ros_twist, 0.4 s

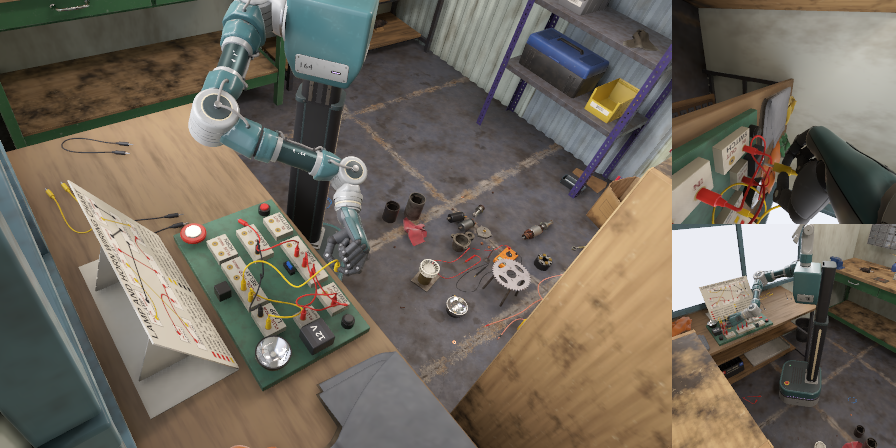R 545 170 907, 74 -39 -55, 46 89 0, 1, tips 17 35 106, 19 56 107, 6 45 63, -10 43 56, -22 42 51. Base. Camera 1211 182 1791, -67 -3 -74, -19 97 14

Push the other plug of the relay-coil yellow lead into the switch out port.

twist: {linear: {x: 0.030, y: -0.016, z: -0.092}, angular: {x: -0.07, y: -0.36, z: -0.05}}
gripper: {position: 0.000}
thumb: {thumb_x: 0.000, thumb_y: 0.000, thumb_z: 0.000}
index: {index_x: 0.000, index_y: 0.000, index_z: 0.000}
middle: {middle_x: 0.000, middle_y: 0.000, middle_z: 0.000}
ring: {ring_x: 0.000, ring_y: 0.000, ring_z: 0.000}
little: {little_x: 0.000, little_y: 0.000, little_z: 0.000}
cmd_vel: {linear: {x: 0.000, y: 0.000}, angular: {z: 0.000}}
